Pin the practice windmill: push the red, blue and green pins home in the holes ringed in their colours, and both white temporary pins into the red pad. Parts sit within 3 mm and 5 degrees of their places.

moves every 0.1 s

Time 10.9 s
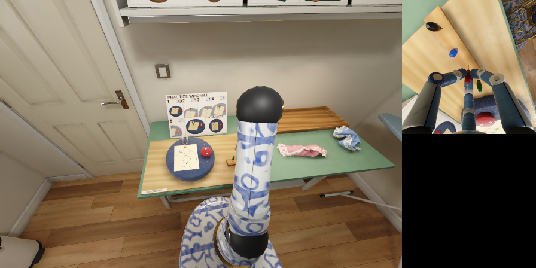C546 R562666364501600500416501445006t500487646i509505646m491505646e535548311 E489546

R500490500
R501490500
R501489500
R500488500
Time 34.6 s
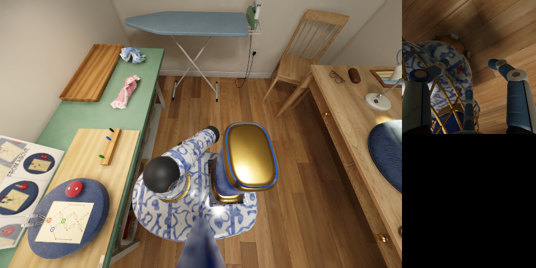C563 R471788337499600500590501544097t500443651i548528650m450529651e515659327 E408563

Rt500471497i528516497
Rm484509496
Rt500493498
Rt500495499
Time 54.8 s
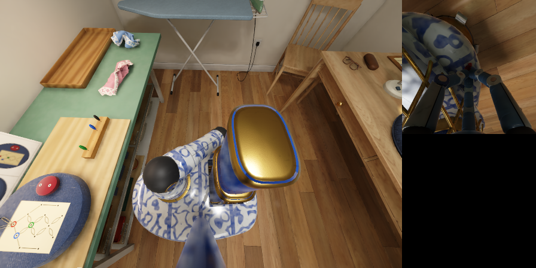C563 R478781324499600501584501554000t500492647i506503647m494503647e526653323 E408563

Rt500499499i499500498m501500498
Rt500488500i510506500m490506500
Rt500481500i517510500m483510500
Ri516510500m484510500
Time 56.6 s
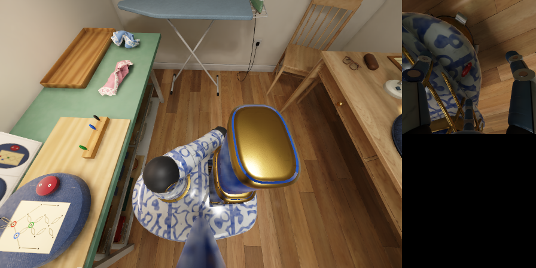C563 R478780324499600501584501554142t500418647i570541647m430541647e526653323 E408563

hold
Rt500511500i495497500m505498500
Rt500513500i490495500m509495500
Rt500512500i490494500m510494500
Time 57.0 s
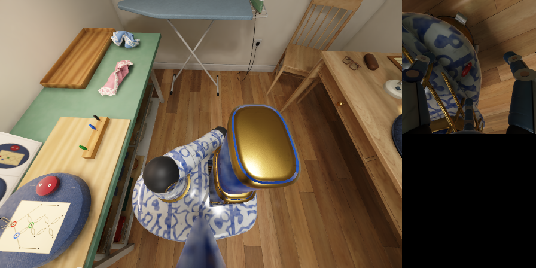C563 R478780324499600501584501554133t500427647i565538647m435538647e526653323 E408563

Rt500508500i491495500m509495500
Rt500506500i491495500m509495500
Rt500505500i491495500m509495500
Rt500505500i491495500m509495500
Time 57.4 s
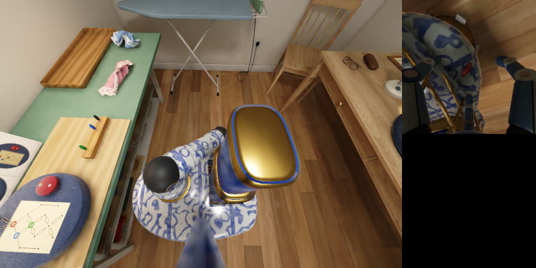C563 R478780324499600501584501554109t500436647i553531647m446531647e526653323 E408563

Rt500506500i491494500m509495500
Rt500507500i491494500m509494500
Rt500508500i490494500m509494500
Rt500508500i490494496m510494497
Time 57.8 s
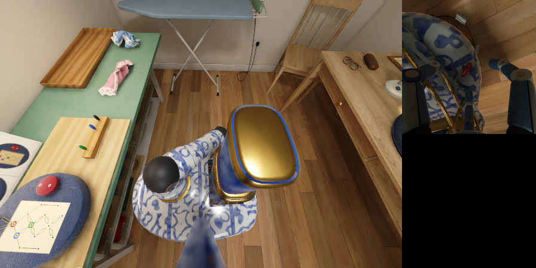C563 R478780324499600501584501554086t500444647i542524647m457524647e526653323 E408563

Rt500508500i490494491m510494492
Rt500508500i489494487m510494488
Rt500510496i490495490m510494489
Rt500511491i490495494m510495493
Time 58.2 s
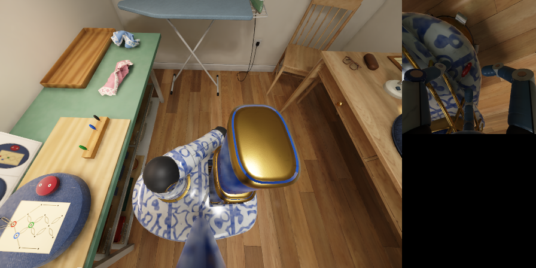C563 R478780324499600501584501554057t500455646i528516635m471516635e526653323 E408563

Rt500512488i492496498m509495497
Rt500512490i497498499m503498499
Rt500509495i498498500m503498500
Rt500507498i499499500
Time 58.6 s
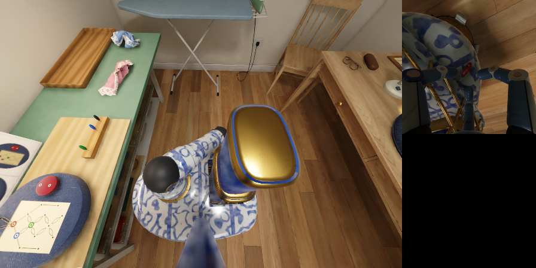C563 R478780324499600501584501554037t500471633i522513633m478512633e526653323 E408563

Rt500505499
Rt500494502i498499499m502499499
Rt500496501i496498498m504498498
Rt500503499i500500501m500501500
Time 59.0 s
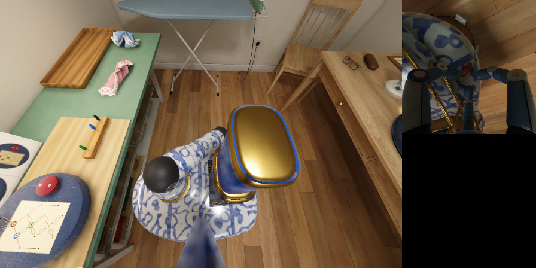C563 R478780324499600501584501554034t500470634i519511632m481511632e526653323 E408563

Ri501501501m499501501
Rt500505499
hold
hold
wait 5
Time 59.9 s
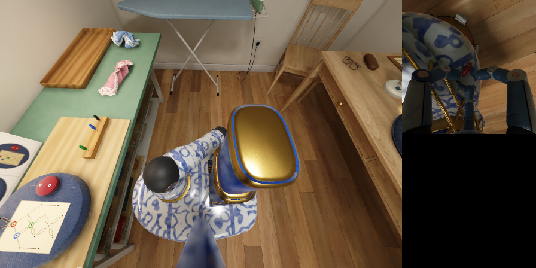C563 R478780324499600501584501554031t500476633i520512633m480512633e526653323 E408563

R500500500500499500500
hold
R500500501500498500500
R499499501500497500500
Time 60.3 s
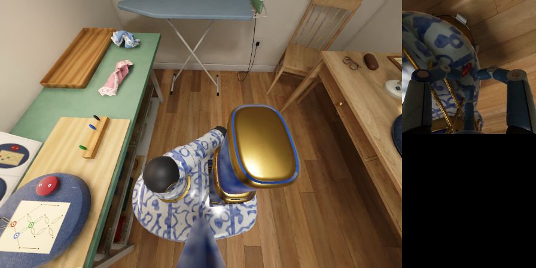C563 R478780324499600501583501556031t500476633i520512633m480512633e526653323 E408563

R499499500500496500500
R499500500500495500500
R499500501499495500500
R499500501499494500500
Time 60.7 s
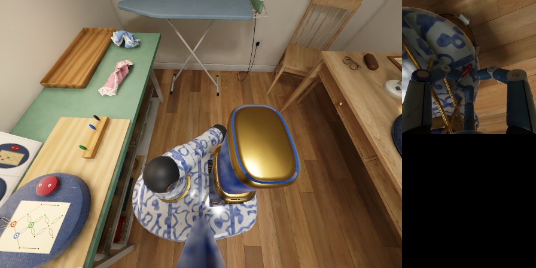C563 R478780324499600500579501562031t500476633i520512633m480512633e524652325 E408563

R499500501500493500500
R498500500500493500500
R498500500500493500500
R499500501500493500500
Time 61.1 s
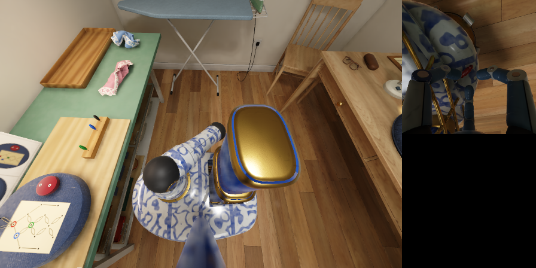C563 R477780324499600500572501570031t500476633i520512633m480512633e522651328 E408563

R499500501500492500500
R499499501500492500500
R499499501500492500500
R499500501500493500500
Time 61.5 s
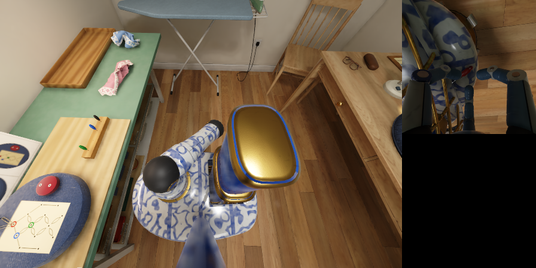C563 R476780325499600500563501578031t500476633i520512633m480512633e520650330 E408563

R499500501500493500500
R498500501500493500500
R499500500500493500500
R499500500500493500500
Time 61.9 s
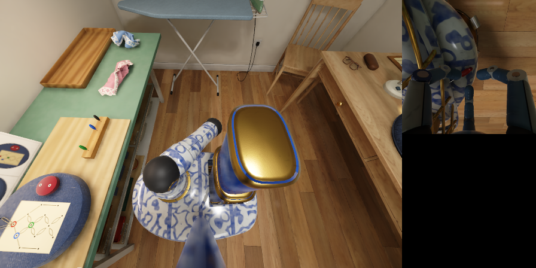C563 R476780325499600500554501584031t500476633i520512633m480512633e518649332 E408563

R499500500500494500500
R499500501500495500500
R499499501499496500500
R499499500499496500500
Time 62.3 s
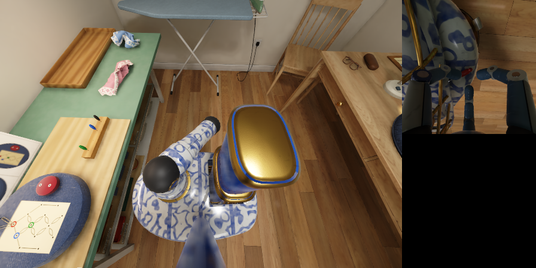C563 R476780326499600499548502588031t500476633i520512633m480512633e516648334 E408563

R500500500500497500500
hold
R500500500500499500500
hold
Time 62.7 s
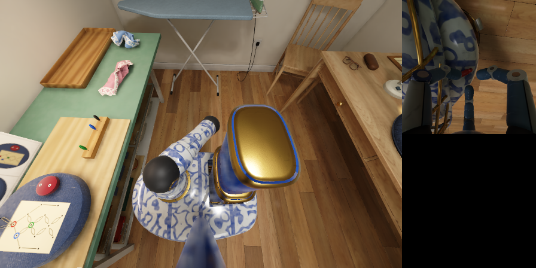C563 R475780326499600499545501589031t500476633i520512633m480512633e515648335 E408563

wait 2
R500501500
R500502500
R499504500
R499505500
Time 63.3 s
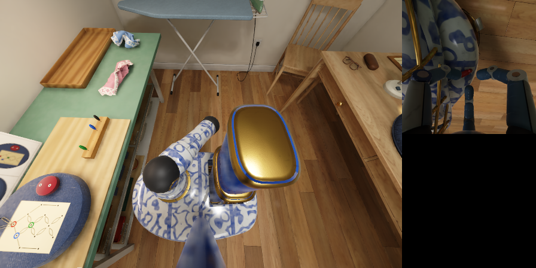C563 R475781326499600499545501589031t500476633i520512633m480512633e514649335 E408563

R500505500
R500505500
R500505500
R500506500
